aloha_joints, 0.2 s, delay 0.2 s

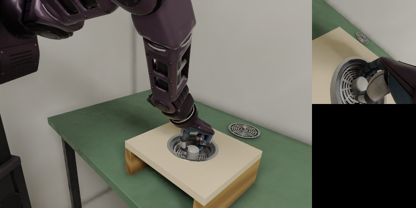R joints 64 130 -123 129 -3 -29 108, 136 -483 89, 1 1 -100, 73 -69 0, 31, tips 12 15 105, 20 57 105, 6 59 106, -8 35 47, -18 35 43. Torso joints 704. Base. Camera -388 -506 437, 89 22 -40, 25 -97 3
[1.113, 2.266, -2.151, 2.247, -0.045, -0.511, 1.878, 0.38, 0.012, 0.015, 0.105, 0.020, 0.057, 0.105, 0.006, 0.059, 0.106, -0.008, 0.035, 0.047, -0.018, 0.035, 0.043, 0.704, 0.000, 0.000, 0.000]

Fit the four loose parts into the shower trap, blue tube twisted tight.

[0.965, 2.306, -1.970, 2.293, 0.075, -0.486, 1.866, 0.59, 0.012, 0.009, 0.105, 0.020, 0.068, 0.105, 0.005, 0.068, 0.106, -0.008, 0.034, 0.053, -0.018, 0.033, 0.047, 0.704, 0.000, 0.000, 0.000]
